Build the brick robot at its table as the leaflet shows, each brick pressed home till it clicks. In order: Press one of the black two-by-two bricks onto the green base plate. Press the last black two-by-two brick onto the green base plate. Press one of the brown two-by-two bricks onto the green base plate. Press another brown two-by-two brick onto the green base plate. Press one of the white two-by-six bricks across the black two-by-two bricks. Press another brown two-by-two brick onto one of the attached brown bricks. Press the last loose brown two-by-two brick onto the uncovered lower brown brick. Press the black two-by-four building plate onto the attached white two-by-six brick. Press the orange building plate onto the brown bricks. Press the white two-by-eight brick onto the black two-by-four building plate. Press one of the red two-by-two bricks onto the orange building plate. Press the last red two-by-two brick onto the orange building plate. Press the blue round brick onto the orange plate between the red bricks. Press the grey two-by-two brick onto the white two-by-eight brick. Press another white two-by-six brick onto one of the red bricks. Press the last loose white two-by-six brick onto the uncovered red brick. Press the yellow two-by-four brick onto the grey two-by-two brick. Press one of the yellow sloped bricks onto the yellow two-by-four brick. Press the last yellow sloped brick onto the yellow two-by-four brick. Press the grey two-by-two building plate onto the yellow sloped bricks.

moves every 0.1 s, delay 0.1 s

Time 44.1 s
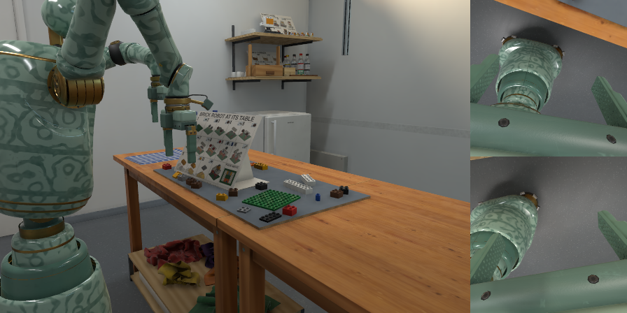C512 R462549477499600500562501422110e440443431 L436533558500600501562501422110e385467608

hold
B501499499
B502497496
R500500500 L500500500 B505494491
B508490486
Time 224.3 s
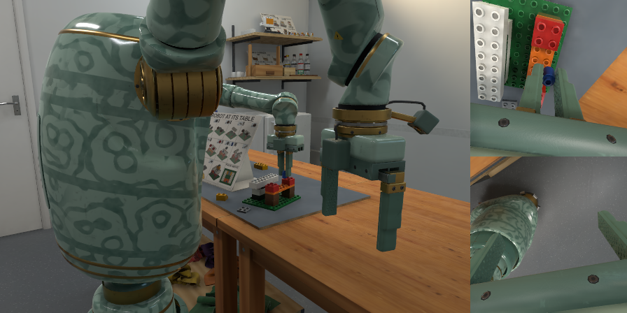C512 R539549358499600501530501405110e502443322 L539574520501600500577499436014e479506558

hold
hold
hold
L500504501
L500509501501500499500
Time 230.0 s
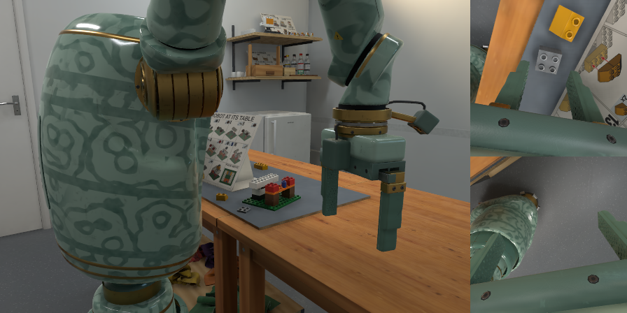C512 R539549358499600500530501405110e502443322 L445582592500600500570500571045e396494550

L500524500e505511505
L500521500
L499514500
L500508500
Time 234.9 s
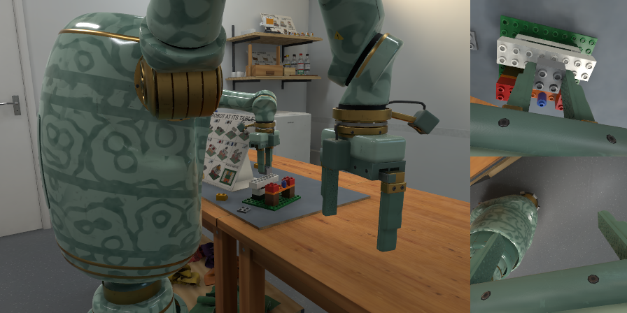C512 R539549358499600500530501405110e502443322 L524571530501600500564500577030e461507565

hold
L498501500
L496503500
L497506500
L499507500
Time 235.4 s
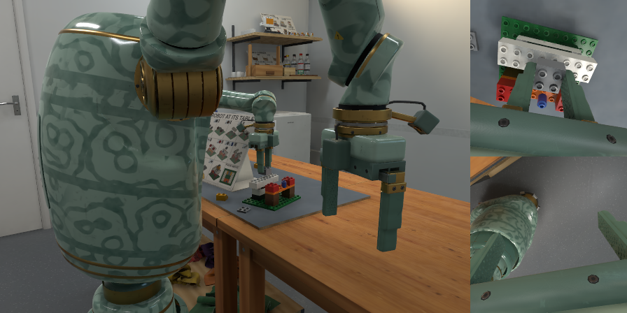C512 R539549358499600500530501405110e502443322 L524572530501600500564500577030e461508565

L500506500
L499504500
L499503500
L500503500
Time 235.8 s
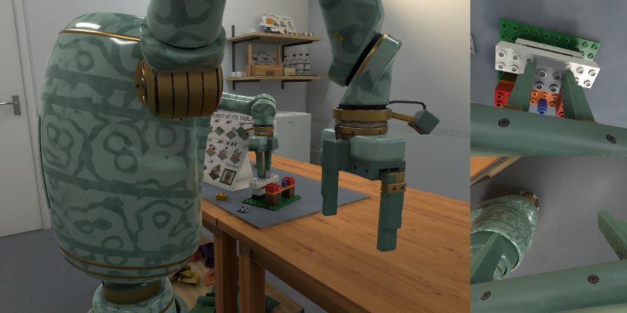C512 R539549358499600500530501405110e502443322 L524574530501600500564500577030e461509565

hold
L500501500
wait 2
L500504500
L500507500
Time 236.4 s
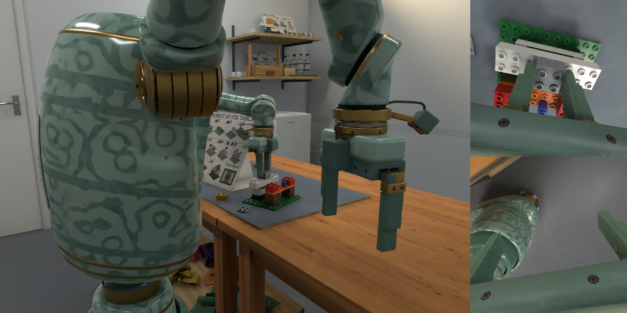C512 R539549358499600500530501405110e502443322 L523575530501600500564500577030e461509564

L500509500
L500510500
hold
hold
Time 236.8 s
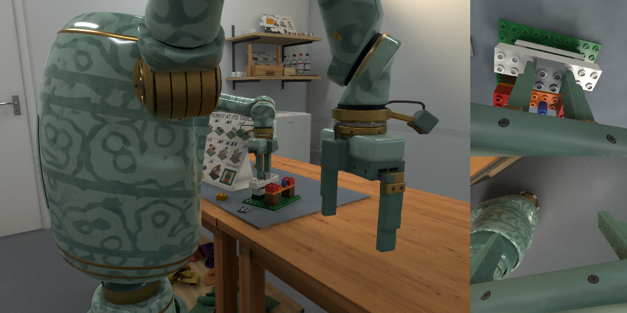C512 R539549357499600501530501405110e502443322 L523576530501600500564499577030e461509564

hold
L500505500
L500501500500500500515
L500500500
L500499499
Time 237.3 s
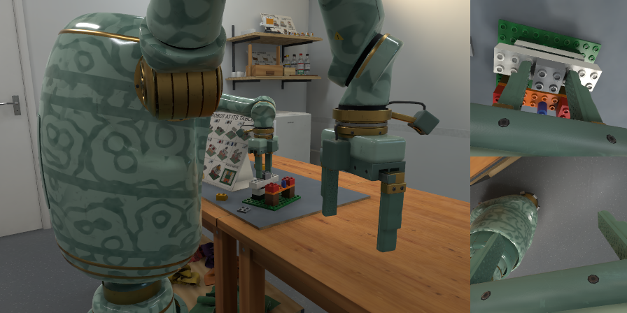C512 R539550358499600500530501405110e502443322 L524576530500600501564499577045e461509564

hold
L500497500
L500487501
L503477503
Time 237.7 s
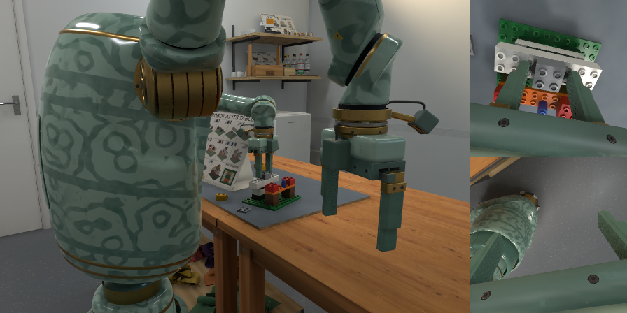C512 R539549358499600500530501405110e502443322 L524575530501600500564499577045e461509564

L516476510500501500500
L531481520500502500500
L541488527500502500500
L545494529500502500500
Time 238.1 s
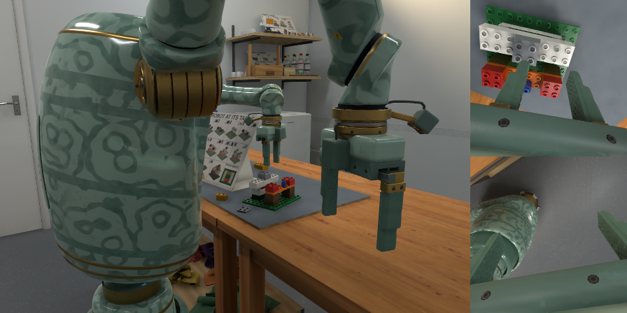C512 R539549358499600500530501405110e502443322 L533566536501600500565500576045e464506564

L547498530500502500500
L547499531500502500500
L546499531501502499500
L543500529501502499500
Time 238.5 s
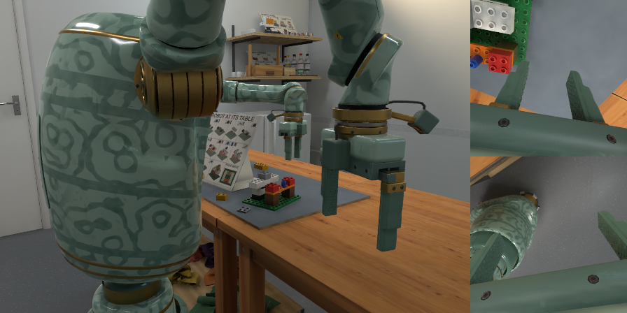C512 R539549358499600500530501405110e502443322 L553565548500600499567501574045e479505559

L537500524501502499500
L529500519
L516500511
hold
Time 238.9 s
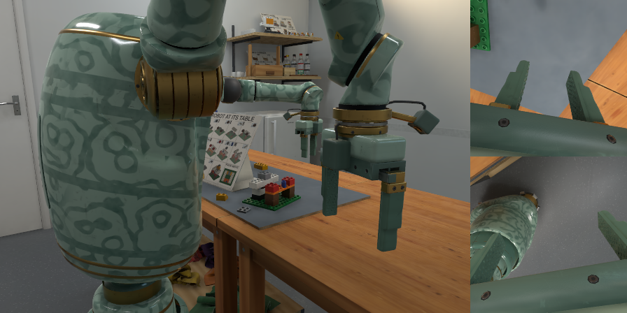C512 R540549358499600500530501405110e502443322 L567565557500600499569501573045e494504549

hold
hold
hold
B499502498
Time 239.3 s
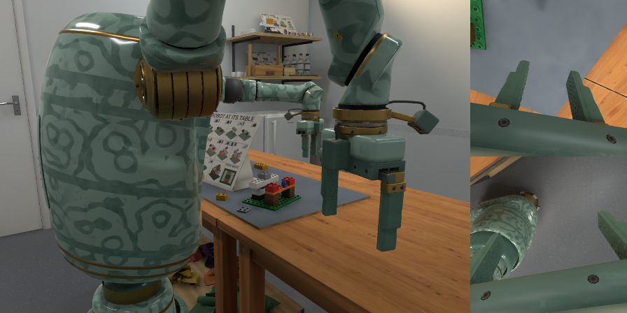C512 R539549358499600500530501405110e502443322 L567565558500600500569500573045e496504548

B496505495
B493509491
L499499500 B490513487
B487517483
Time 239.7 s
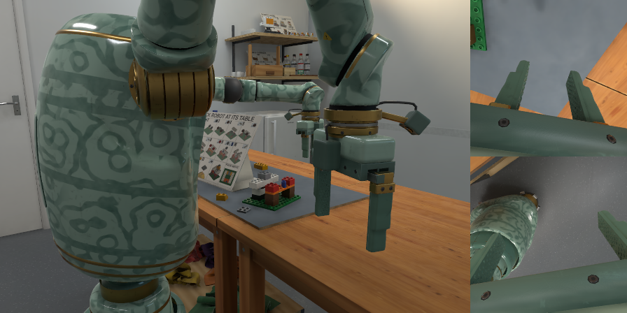C512 R535550358499600501528501404110e498443323 L567565557500600500570500571045e495504549

B485521479
B483525476
B480529473
B477532469
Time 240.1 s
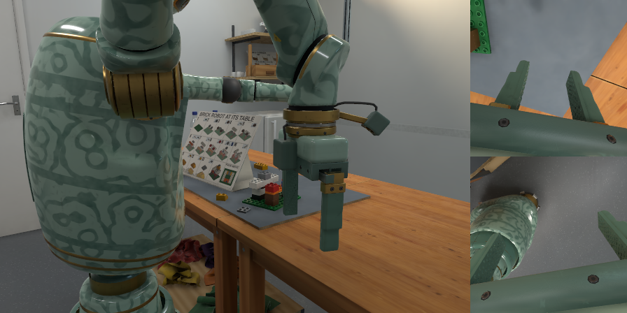C512 R522550359499600501522501402110e484443326 L567565556500600500575500567045e494504551

B475535466
B474538464
B473540462
B471542460
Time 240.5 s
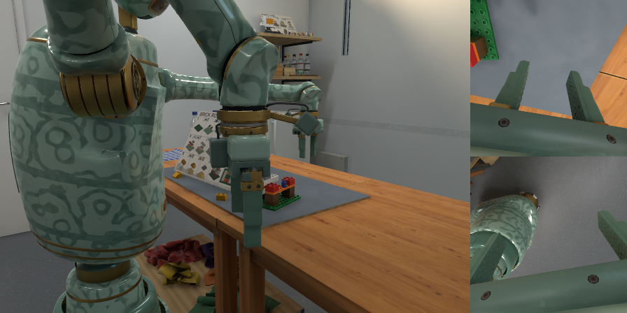C512 R500550363499600501512501401110e460443334 L565565554500600500581500558045e492504557

B469544458
B468546457
B468547456
B468548454
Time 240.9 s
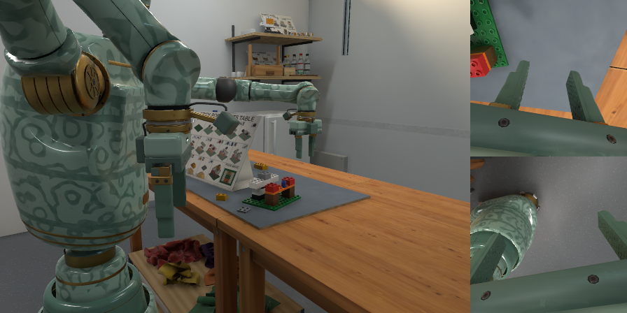C512 R474549371500600501499501400110e431443347 L562565553500600500588500548045e491504564

B468548454
B467548454
B467547455
B468547455
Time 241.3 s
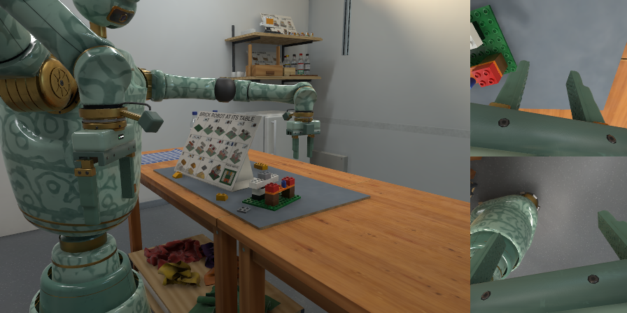C512 R447549383500600501486501401110e401443365 L559565551500600500594500535045e491504572

B468546456
B469545458
B470543459
B472541461
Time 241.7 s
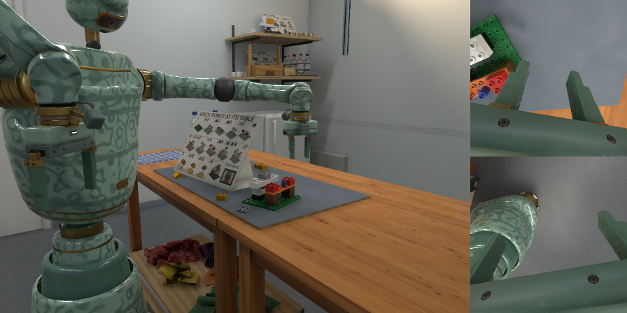C512 R423549398500600501473501404110e375443386 L556565550500600500597500523045e491504580

B473539463
B475536466
B477533469
B479530471
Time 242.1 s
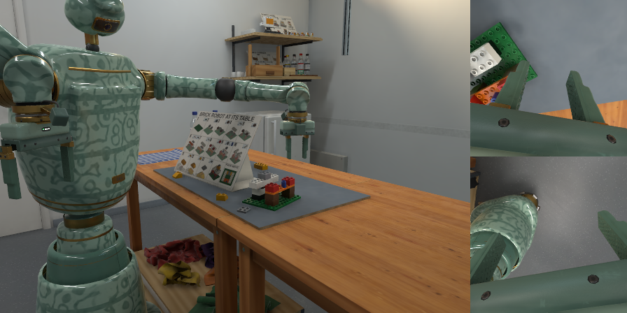C512 R405549412500600501463501407110e356443406 L554565549500600500599500512045e492504586

B481526474
B484522478
B487519482
B489515486
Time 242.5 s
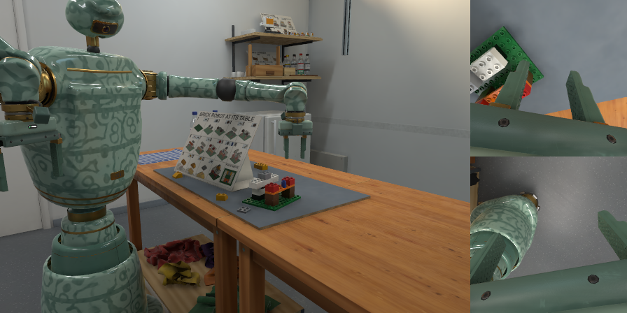C512 R394549423500600501456501410110e343443422 L552565548500600500600500505045e493504590

B492511489
B495507493
hold
hold
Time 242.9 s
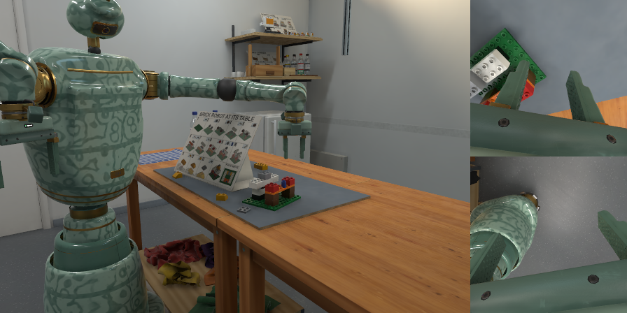C512 R390549428500600501454501411110e338443429 L552565548500600499600500502045e494504592

hold
hold
hold
L499501512
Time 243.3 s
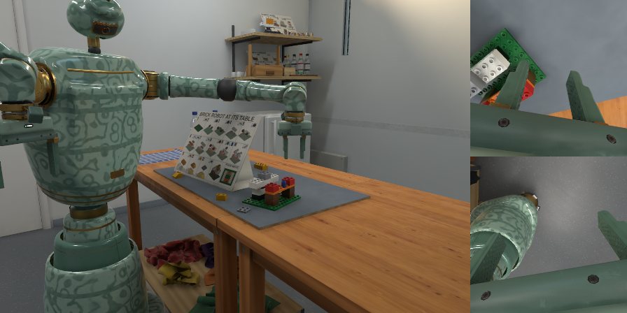C512 R390549427500600501454501411110e338443429 L552565548500600500600500502045e494504592

L498502525500501500500
L495503538
L492505545500502500500
L489506550500502500500
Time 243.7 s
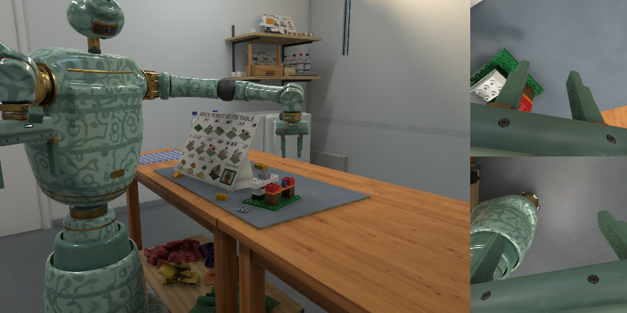C512 R390549427500600501454501411110e338443429 L551566560500600500600500501045e493504601

L486506551500502500500
L483505552500502501500
L480506551500502501500
L478506550500502501500
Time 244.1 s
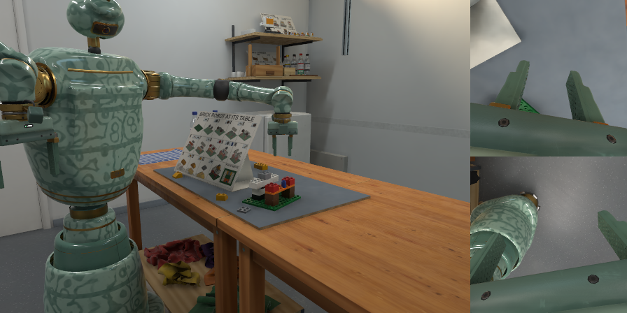C512 R390549427500600501454501411110e338443429 L545569582501600500600499498045e486505621

L477506550500502500500
L476506550
L475506549500502501500
L475505548500502501500
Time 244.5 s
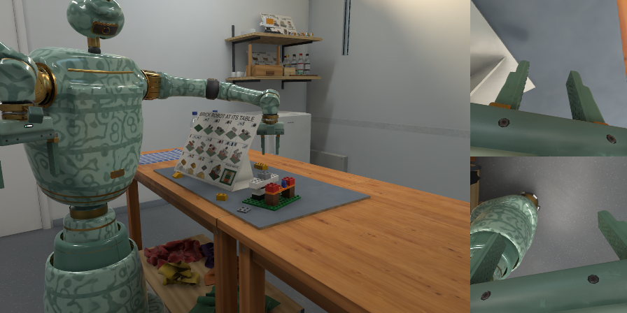C512 R390549427500600501454501411110e338443429 L535572604501600499600499495045e475504638

L475506549500502500500
L475506549500502500500
L475506549
L475506549501502501500
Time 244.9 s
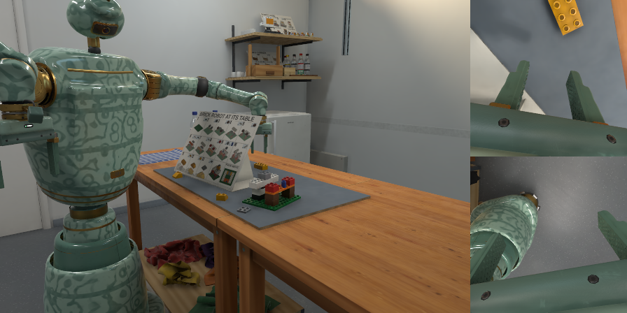C512 R390549427500600501454501411110e338443429 L524574625501600499600499492045e461501651

L475506548
L474506549500502500500
L475505549500502500500
L475505549500502500500e475496510
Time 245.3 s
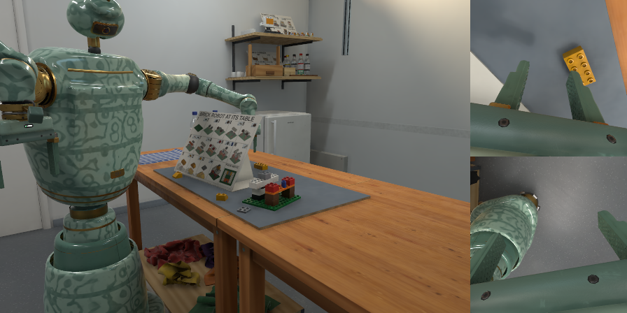C512 R390549427500600501454501411110e338443429 L514577646500600500599500489045e448497658

L475506549
L476506548500502500500
L476506546
L479505541501501500500
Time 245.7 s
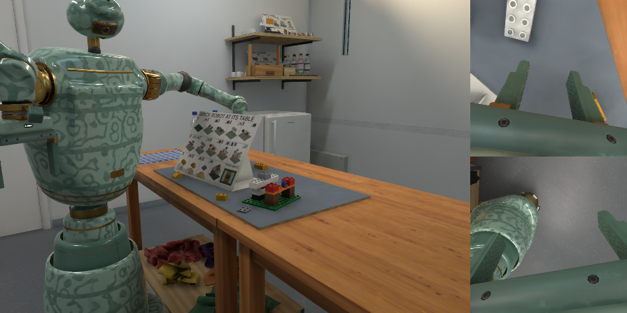C512 R390549427500600501454501411110e338443429 L504580667500600499599500486045e439495661

L483504534501501500500
L487503526
L490502520500501500500e494503501
L494501511
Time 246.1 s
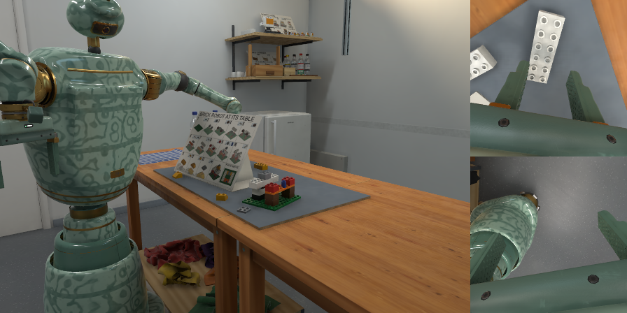C512 R390549427500600501454501411110e338443429 L497581680500600500599500485045e435494662

hold
hold
hold
L498510501501500500500
L497520502
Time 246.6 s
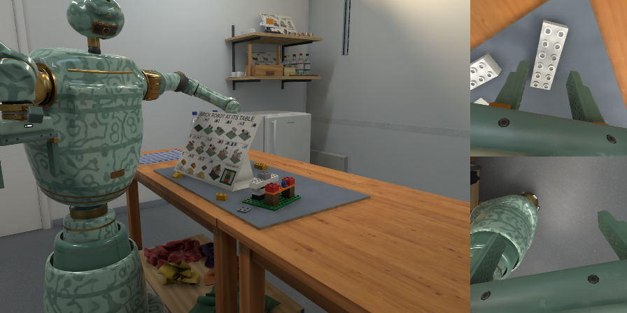C512 R390549427500600501454501411110e338443429 L496582682500600500599500484045e434495663

L499524501
L500521500
L500514500
L499508500
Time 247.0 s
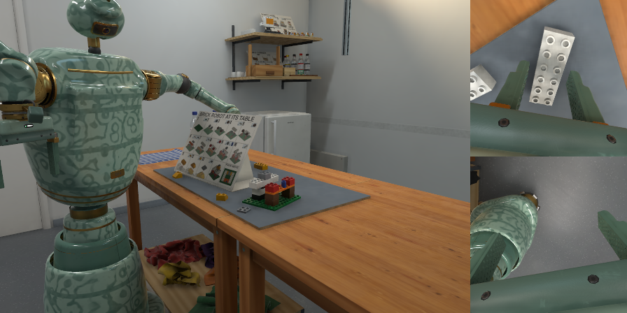C512 R390549427500600501454501411110e338443429 L495591682500600500599500484045e437498662

hold
hold
hold
L500500501500500500485
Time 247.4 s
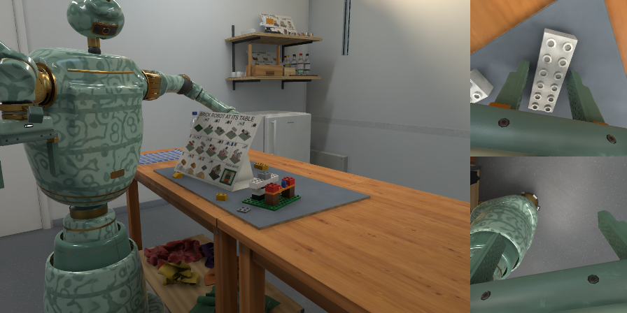C512 R390549427500600501454501411110e338443429 L495593682500600500599500484045e438498662

hold
hold
hold
L500499500500500500490
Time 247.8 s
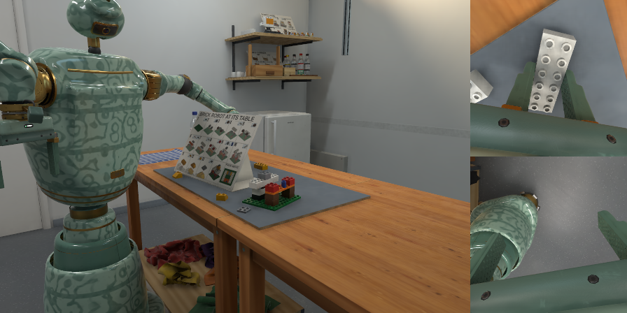C512 R390549427500600501454501411110e338443429 L495593682500600500599500484031e438498662

L500499500500500500490
L499500500500500500490
L499500500
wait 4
L500487500
L501475497
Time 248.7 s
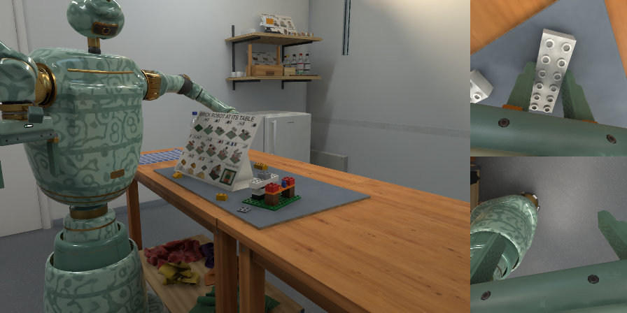C512 R390549427500600501454501411110e338443429 L495593682500600500599500484030e438498662

L507472485500497500500
L514475471500494500500e496496501
L521481460500492500500
L524487454499491500500
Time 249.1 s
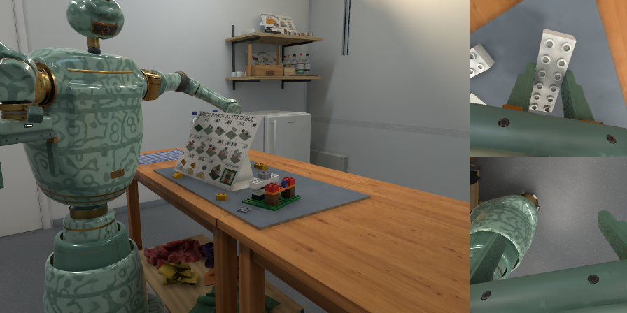C512 R390549427500600501454501411110e338443429 L498583676500600501599500488030e435495662

L524492451499491501500
L525493450500492500500
L525494450500492500500
L525495450499491500500
